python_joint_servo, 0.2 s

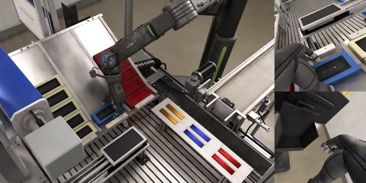R joints 109 15 -105 92 -110 72 -97, 568 22 254, 0 0 -100, 100 0 0, 81, tips 13 -10 103, 18 89 104, 3 90 105, -11 90 102, -24 88 86. L joints -49 122 4 78 88 -62 158, 446 643 128, 35 18 -92, 71 -69 14, 38, tips 12 -4 105, 12 -75 105, 5 -36 62, -8 -34 55, -18 -33 50. Torso joints 705. Camera 329 1257 965, 1 -65 -76, -100 -6 4
right.servo_j([1.897, 0.258, -1.832, 1.614, -1.913, 1.255, -1.689])
right.gripper.move(0.081)
right.move_thumb(0.013, -0.010, 0.103)
right.move_index(0.018, 0.089, 0.104)
right.move_middle(0.003, 0.090, 0.105)
right.move_ring(-0.011, 0.090, 0.102)
right.move_little(-0.024, 0.088, 0.086)
left.servo_j([-0.863, 2.127, 0.075, 1.357, 1.539, -1.074, 2.751])
left.gripper.move(0.038)
left.move_thumb(0.012, -0.004, 0.105)
left.move_index(0.012, -0.075, 0.105)
left.move_middle(0.005, -0.036, 0.062)
left.move_ring(-0.008, -0.034, 0.055)
left.move_little(-0.018, -0.033, 0.050)
torso.move(0.705)

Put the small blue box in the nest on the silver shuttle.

left.servo_j([-0.869, 2.129, 0.078, 1.352, 1.538, -1.070, 2.753])
left.move_thumb(0.012, -0.004, 0.104)
left.move_index(0.012, -0.074, 0.105)
left.move_little(-0.018, -0.033, 0.049)
